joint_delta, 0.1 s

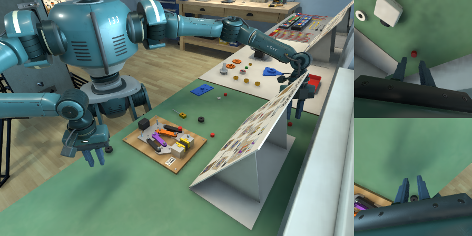R joints 83 35 -95 110 -99 84 88, 407 -106 879, 0 0 -100, -21 -98 0, 20. L joints 74 74 -87 52 -71 64 132, 477 627 866, 30 -12 -95, 36 93 0, 30. Torso joints 382. Base. Camera 881 -31 1352, -73 30 -61, 40 92 -2

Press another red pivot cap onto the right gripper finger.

L470482500472521476476500 B500500500
